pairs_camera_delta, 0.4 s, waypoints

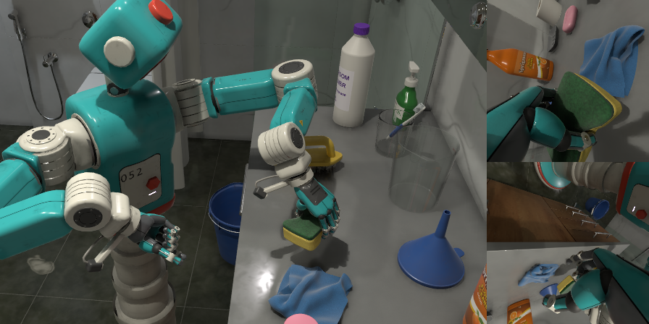R -95 143 717, 84 55 0, -4 6 100, 34, tips 10 1 82, 10 61 83, 4 29 49, -7 27 43, -15 26 39. L 124 112 838, 10 70 71, -70 -46 55, 44, tips 13 1 82, 14 -53 83, 2 -52 83, -9 -49 81, -19 -49 72. Camera 654, 1 -82 -58

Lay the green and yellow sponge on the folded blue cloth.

R: position x=-1 y=+1 z=-1 grip=+1 thumb thumb_x=+0 thumb_y=+0 thumb_z=+0 index index_x=+0 index_y=+0 index_z=+0 middle middle_x=+0 middle_y=+0 middle_z=+0 little little_x=+0 little_y=+0 little_z=-1 | L: position x=-8 y=+63 z=-58 rotation rx=-0.5 ry=-8.1 rz=-6.1 grip=-15 thumb thumb_x=-3 thumb_y=-4 thumb_z=+0 index index_x=+0 index_y=+2 index_z=+0 middle middle_x=+0 middle_y=+2 middle_z=+0 ring ring_x=+0 ring_y=+3 ring_z=+0 little little_x=+0 little_y=+2 little_z=+0
